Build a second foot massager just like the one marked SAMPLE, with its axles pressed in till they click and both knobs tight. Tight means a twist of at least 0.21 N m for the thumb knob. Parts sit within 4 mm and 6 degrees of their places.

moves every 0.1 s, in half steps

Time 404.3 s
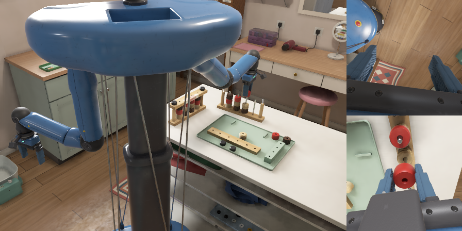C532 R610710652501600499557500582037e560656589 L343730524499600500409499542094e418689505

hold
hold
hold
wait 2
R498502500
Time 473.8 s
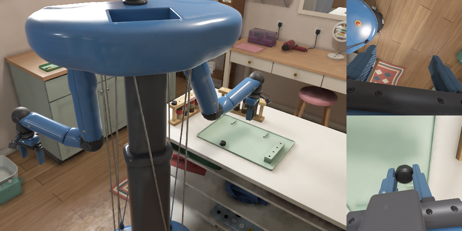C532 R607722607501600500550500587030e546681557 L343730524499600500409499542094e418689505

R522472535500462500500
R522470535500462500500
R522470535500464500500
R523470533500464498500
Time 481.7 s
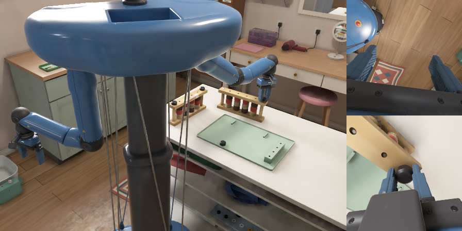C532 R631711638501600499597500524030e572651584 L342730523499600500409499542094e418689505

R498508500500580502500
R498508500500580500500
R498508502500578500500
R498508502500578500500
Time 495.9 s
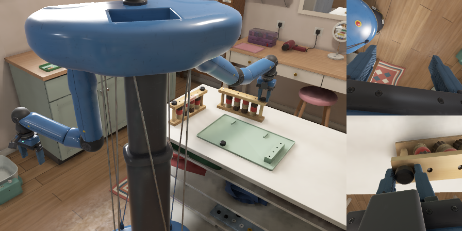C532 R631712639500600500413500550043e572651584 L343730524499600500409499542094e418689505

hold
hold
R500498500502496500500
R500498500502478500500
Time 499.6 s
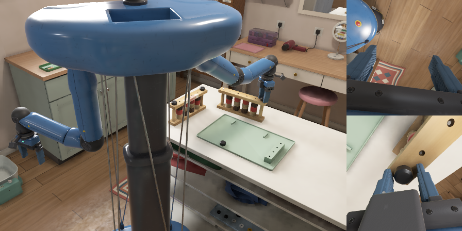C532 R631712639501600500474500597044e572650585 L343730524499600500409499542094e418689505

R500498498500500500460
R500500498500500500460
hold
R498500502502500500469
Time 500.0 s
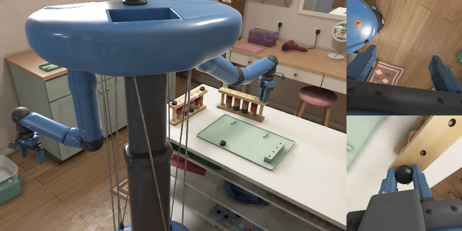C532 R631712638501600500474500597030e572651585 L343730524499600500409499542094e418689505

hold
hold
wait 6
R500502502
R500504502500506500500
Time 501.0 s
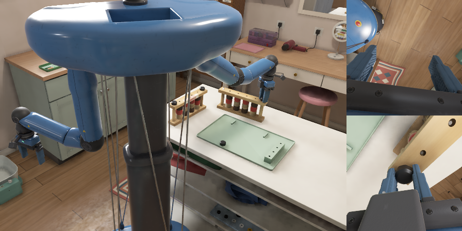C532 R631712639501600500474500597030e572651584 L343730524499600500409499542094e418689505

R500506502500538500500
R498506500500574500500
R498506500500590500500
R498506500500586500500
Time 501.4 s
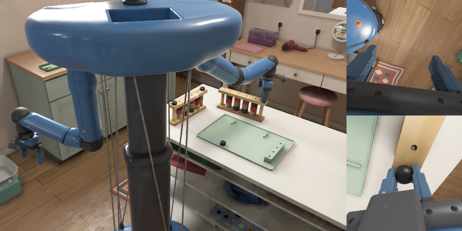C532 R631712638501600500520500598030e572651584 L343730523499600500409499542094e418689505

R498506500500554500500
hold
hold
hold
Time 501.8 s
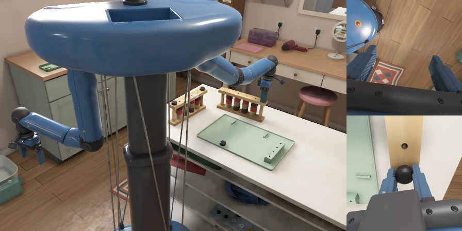C532 R631712638501600499542500591030e572651584 L343730523499600500409499542094e418689505

R498506500500528500500
R498506500500552500500
R498506500500538500500
R498506500500514500500
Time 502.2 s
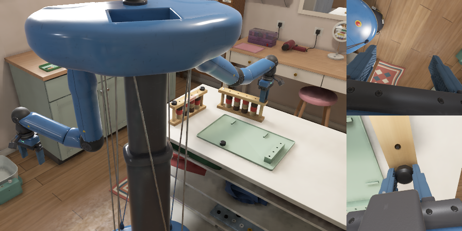C532 R631712638501600499563500578030e572651584 L343730523499600500409499542094e418689505

hold
hold
R498506500500528500500
R498506500500552500500
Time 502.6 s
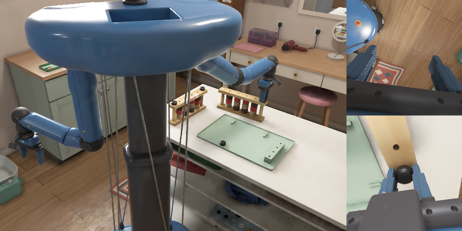C532 R631712638501600499570500571030e572651584 L343730524499600500409499542094e418689505

R498506500500538500500
hold
hold
R498506500500528500500
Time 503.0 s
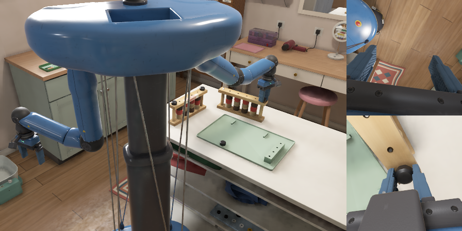C532 R631712638501600499581500559030e572651584 L343730523499600500409499542094e418689505

R498506500500552500500
R498506500500538500500
hold
hold
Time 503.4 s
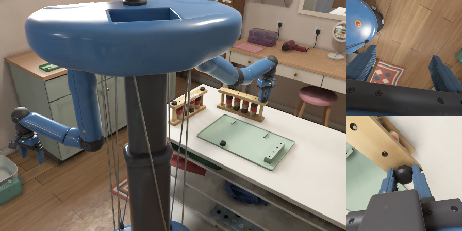C532 R631712638500600499593500537030e572651584 L343730524499600500409499542094e418689505

R500506500500528500500
R500506500500552500500
R500506500500538500500
hold
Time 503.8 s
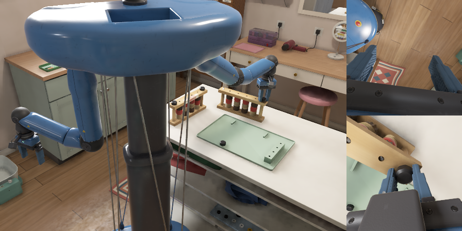C532 R631712637500600499599500514030e572651584 L342730523499600500409499542094e418689505

hold
R500506502500528500500
R500506502500552500500
R500506502500538500500
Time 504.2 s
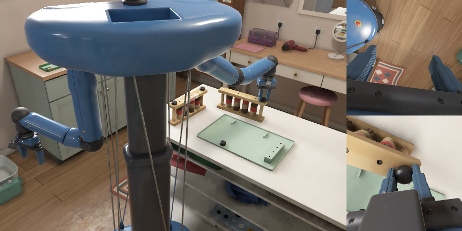C532 R630712637500600499600500494030e572651584 L342730523499600500409499542094e418689505

hold
hold
R500506502500528500500
R500506500500552500500
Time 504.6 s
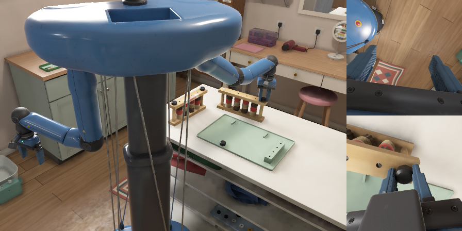C532 R630712638500600499598500480030e572651584 L342730523499600500409499542094e418689505

R500506500500538500500
hold
hold
R500506502500528500500
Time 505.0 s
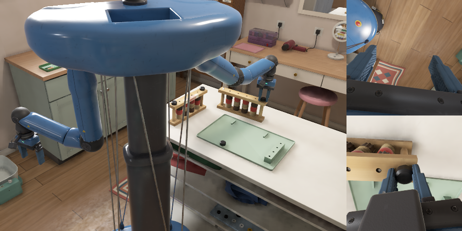C532 R630712638500600499593500464030e572651584 L342730523499600500409499542094e418689505

R500506502500552500500
R500506500500538500500
hold
hold
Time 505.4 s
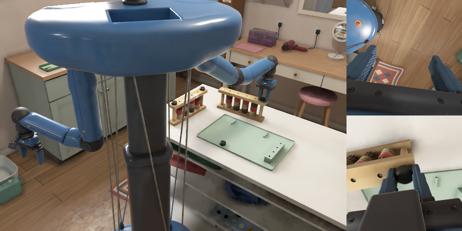C532 R630712638499600499582500442030e572651584 L342730523499600500409499542094e418689505

R500506502500528500500
R500506502500552500500
R500506502500538500500
hold
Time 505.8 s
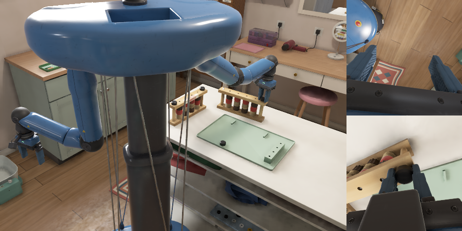C532 R630712638499600499565500424030e572651584 L342730523499600500409499542094e418689505

hold
R500506500500528500500
R500506502500552500500
R500506502500538500500
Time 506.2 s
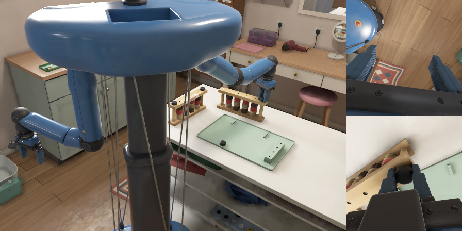C532 R630712638499600499549500413030e572651584 L342730523499600500409499542094e418689505

hold
hold
R500506502500528500500
R500506502500552500500
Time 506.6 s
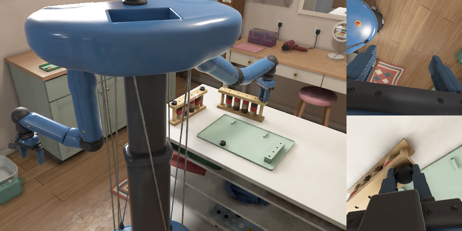C532 R630712638499600500536500407030e572651584 L342730523499600500409499542094e418689505

R500506502500538500500
hold
hold
R500506500500528500500
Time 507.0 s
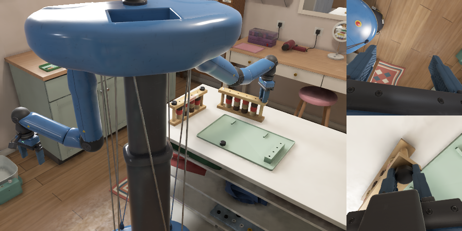C532 R630712638499600500520500402030e572651584 L342730523499600500409499542094e418689505

R500506500500552500500
R500506500500538500500
hold
hold
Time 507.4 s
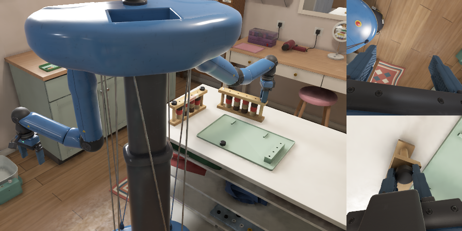C532 R630712638499600500496500400030e572651584 L342730523499600500409499542094e418689505

R500506500500528500500
R500506500500552500500
R500506500500538500500
hold
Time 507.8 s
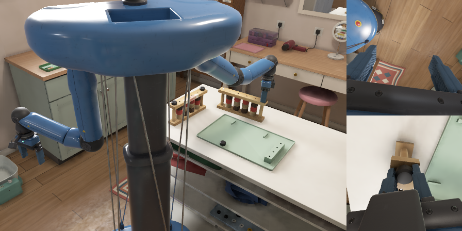C532 R630712639499600500472500404030e572651584 L342730524499600500409499542094e418689505

hold
R500506500500518500500
R500506500500536500500
R500506500500556500500
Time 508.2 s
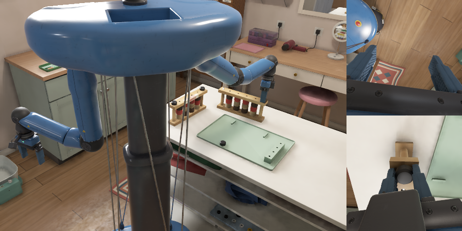C532 R630712639499600500459500409030e572651584 L342730523499600500409499542094e418689505

R500506500500572500500
R500506500500578500500
R500506500500578500500
R500506500500578500500
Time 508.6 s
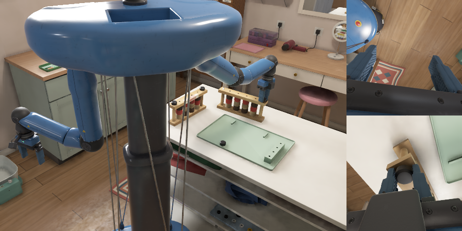C532 R630712639500600501416500445030e572651584 L342730524499600500409499542094e418689505

R500504500500580500500
R500504500500580500500
R500506500500580500500
R500506500500580500500
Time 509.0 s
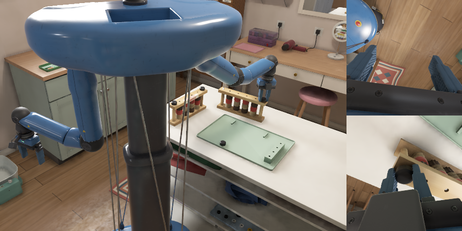C532 R631712639500600501400500502030e572651584 L343730524499600500409499542094e418689505

R500506498500576500500
R500506498500562500500
R500506498500546500500
R500506500500526500500
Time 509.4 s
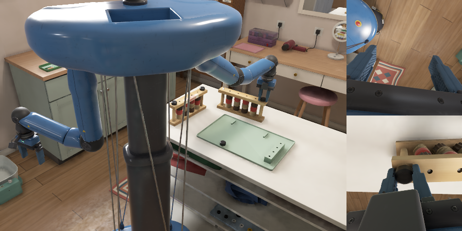C532 R631712639500600501412500547030e572651584 L343730524499600500409499542094e418689505

hold
hold
R500502500500500500514
R500500500
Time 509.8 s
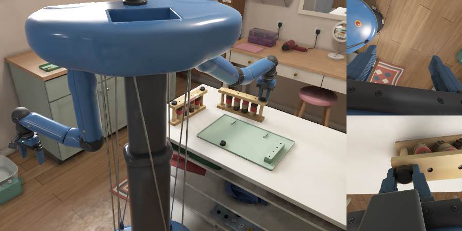C532 R631712639500600501414500550030e572651584 L343730524499600500409499542094e418689505

hold
hold
hold
R500498498500496500500
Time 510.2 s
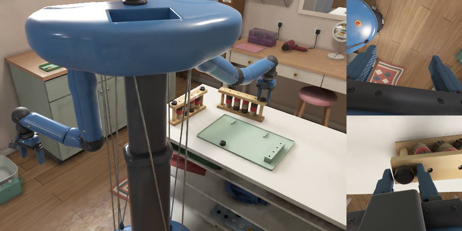C532 R631712639500600501413500550044e572651584 L343730524499600500409499542094e418689505

R500498498500478500500
R500500498500456500500
R500500500500430500500
R498498500500408500500
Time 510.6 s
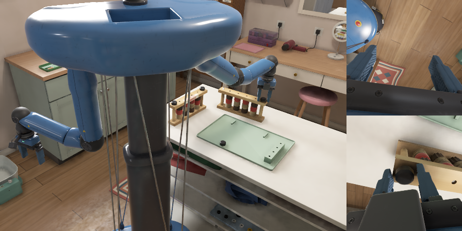C532 R631712639500600501401500510044e572651584 L343730524499600500409499542094e418689505

R498498500500400500500
R500500500500398500500
R500500500500398500500
R500500500500398500500
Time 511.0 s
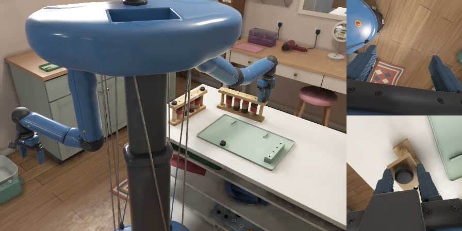C532 R630712639500600501422500437044e571651584 L343730524499600500409499542094e418689505

R500500500500398500500
R500500500500398500500
R500498500500398500500
R500498498500398500500
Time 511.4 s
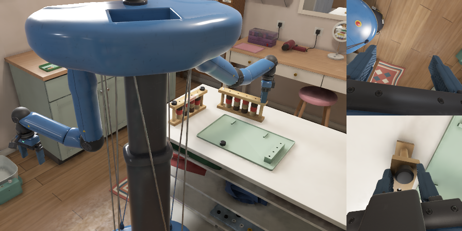C532 R630712639499600500489500401044e571652584 L343730524499600500409499542094e418689505

R502500498500398500500
R500500500500398500500
R500498500500398500500
R498500500500398500500
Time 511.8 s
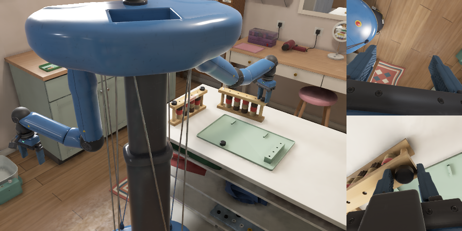C532 R630712638499600500563500422044e571652584 L343730524499600500409499542094e418689505

R498500500500398500500
R500498500500396500500
R500498500500398500500
R500500500500398500500
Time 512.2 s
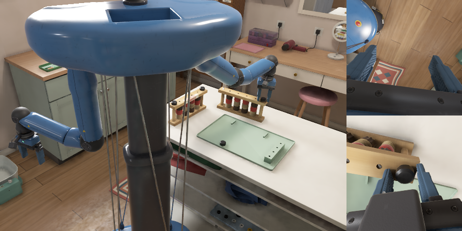C532 R630712638500600499599500489044e572652584 L343730524499600500409499542094e418689505

R500500498500398500500
R502500498500398500500
R502500500500398500500
R500500500500398498500
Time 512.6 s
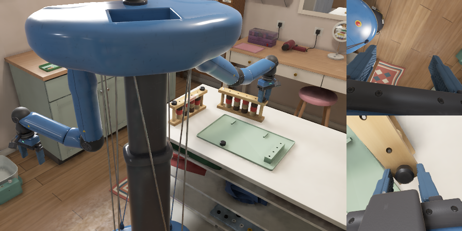C532 R631712638500600499578500563044e572651584 L343730524499600500409499542094e418689505

R500500500500398498500
R500500500500398500500
R502498500500398500500
R502500500500400500500
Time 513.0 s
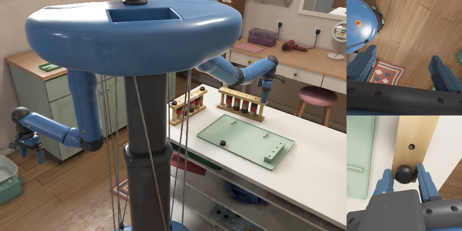C532 R631712638501600500511500599044e572651584 L343730524499600500409499542094e418689505

R500500502500418500500
R498500502500444500500
R498500500500470500500
hold
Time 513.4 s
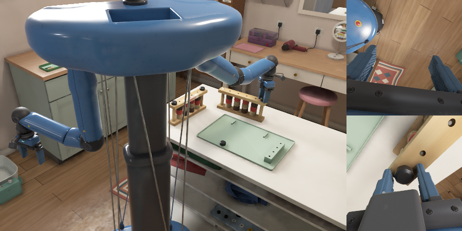C532 R631712639501600500474500597044e572651584 L343730524499600500409499542094e418689505

hold
R500496498
R498494498
hold
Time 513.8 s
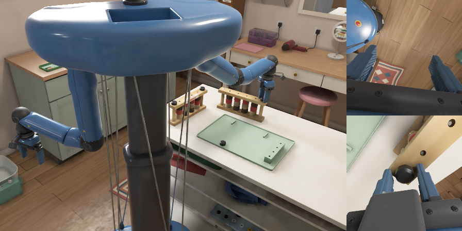C532 R631711638501600500475500597044e572651584 L343730524499600500409499542094e418689505

hold
R500498500
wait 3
R500500498500500500460
R500500498500500500460
R500500500500500500460
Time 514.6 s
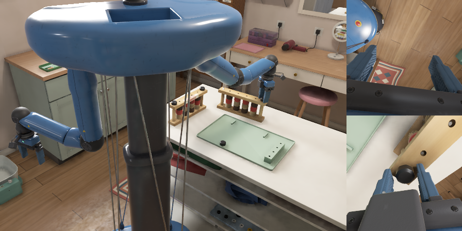C532 R631711638501600500475500597044e572651584 L343730524499600500409499542094e418689505

hold
hold
R500498500500500500467
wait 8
R500502498
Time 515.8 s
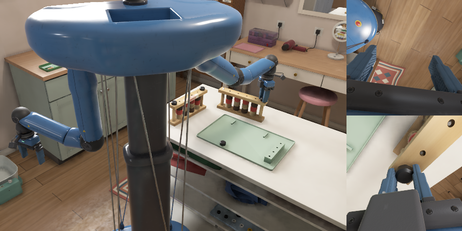C532 R631711638501600500475500597031e572651584 L343730524499600500409499542094e418689505

R500504498
R500506498500510500500
R500508500500526500500
R500508500500548500500
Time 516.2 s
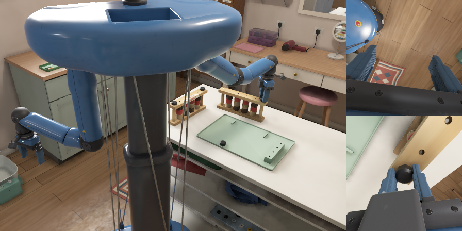C532 R631711638501600500484500599031e572651584 L342730524499600500409499542094e418689505

R500508500500570500500
R500508500500582500500
R500506500500586500500
R500506500500586500500
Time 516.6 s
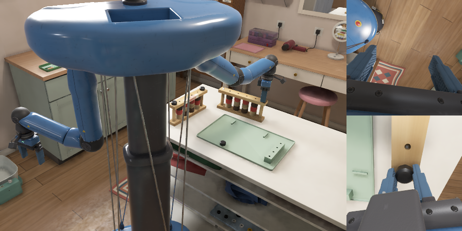C532 R631711638501600500541500591031e572651584 L342730524499600500409499542094e418689505

R500506498500586500500
R500506498500586500500
R500506498500586500500
R500506498500584500500
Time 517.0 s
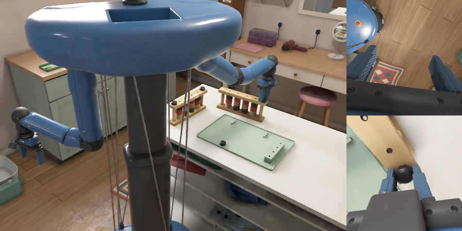C532 R631711638500600499588500548031e572651584 L342730524499600500409499542094e418689505

R500506498500586500500
R500506498500586500500
R500506498500586500500
R500506498500586500500
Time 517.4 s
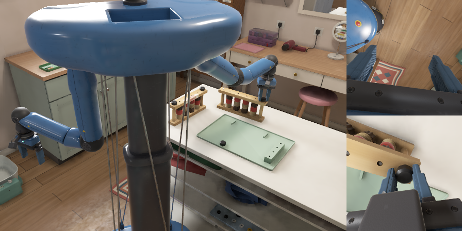C532 R630711638500600499599500486031e572651584 L342730524499600500409499542094e418689505

R500506498500586500500
R498506498500576500500
R498506498500558500500
R498506498500538500500
